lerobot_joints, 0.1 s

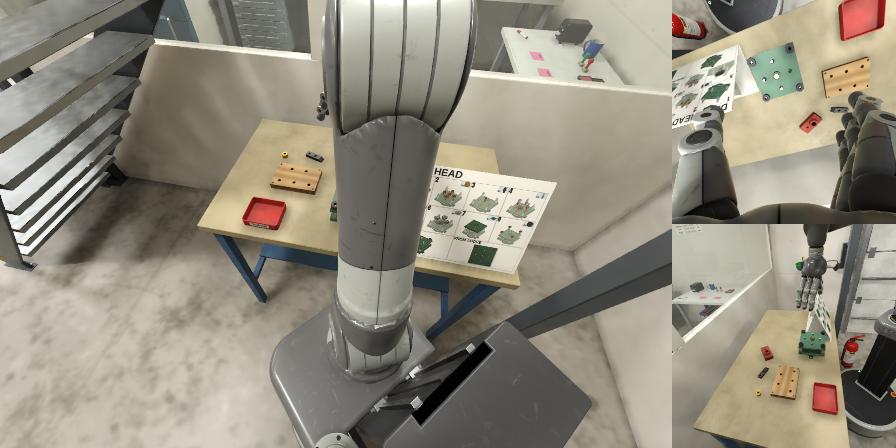R joints 24 10 -14 91 -26 95 -87, 465 -291 386, 0 0 -100, 93 36 0, 152, tips 0 -92 176, 30 90 178, 0 90 178, -30 90 178. Torso joints 817. Base. Head -36 55. Camera -2 115 795, 46 -34 -82, -59 -81 0
{"j1.pos": 24.0, "j2.pos": 10.2, "j3.pos": -13.5, "j4.pos": 90.8, "j5.pos": -26.3, "j6.pos": 94.9, "j7.pos": -87.4, "grip.pos": 100, "thumb_x.pos": 0.0, "thumb_y.pos": -92.4, "thumb_z.pos": 176.0, "index_x.pos": 30.3, "index_y.pos": 90.2, "index_z.pos": 178.2, "middle_x.pos": 0.0, "middle_y.pos": 90.2, "middle_z.pos": 178.2, "ring_x.pos": -30.3, "ring_y.pos": 90.2, "ring_z.pos": 178.2, "t1.pos": 816.5, "forward.pos": 0.0, "left.pos": 0.0, "turn_left.pos": 0.0, "pan.pos": -36.1, "tilt.pos": 55.0}

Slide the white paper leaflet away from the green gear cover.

{"j1.pos": 23.7, "j2.pos": 9.4, "j3.pos": -13.3, "j4.pos": 91.7, "j5.pos": -26.4, "j6.pos": 94.6, "j7.pos": -87.3, "grip.pos": 100, "thumb_x.pos": 0.0, "thumb_y.pos": -92.3, "thumb_z.pos": 176.1, "index_x.pos": 30.3, "index_y.pos": 90.1, "index_z.pos": 178.2, "middle_x.pos": 0.0, "middle_y.pos": 90.1, "middle_z.pos": 178.2, "ring_x.pos": -30.3, "ring_y.pos": 90.1, "ring_z.pos": 178.2, "t1.pos": 816.5, "forward.pos": 4.2, "left.pos": 0.0, "turn_left.pos": -1.0, "pan.pos": -36.0, "tilt.pos": 55.0}
